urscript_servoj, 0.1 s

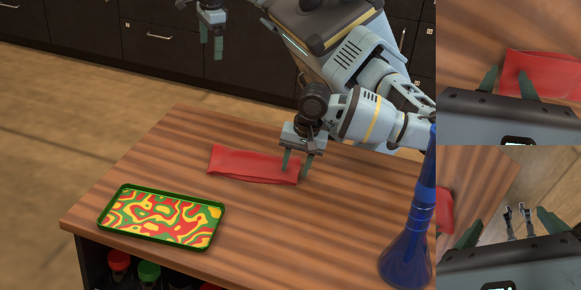R joints 151 7 -87 80 -61 101 -104, 459 20 205, 0 0 -100, 0 -100 0, 110. L joints -20 87 64 129 -84 93 93, 371 413 24, 11 -7 -99, 82 -56 13, 43. Torso joints 343. Camera 965 1403 891, -29 -76 -57, -94 35 1
servoj([2.6422, 0.1288, -1.5246, 1.4038, -1.0719, 1.7561, -1.8071]) # right
rq_move(0) # right
servoj([-0.3534, 1.5168, 1.1162, 2.2559, -1.4735, 1.6259, 1.6182]) # left
rq_move(154) # left
set_torso([0.343])

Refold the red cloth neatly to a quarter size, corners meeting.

servoj([-0.3611, 1.5121, 1.1041, 2.2586, -1.4875, 1.6113, 1.6158]) # left
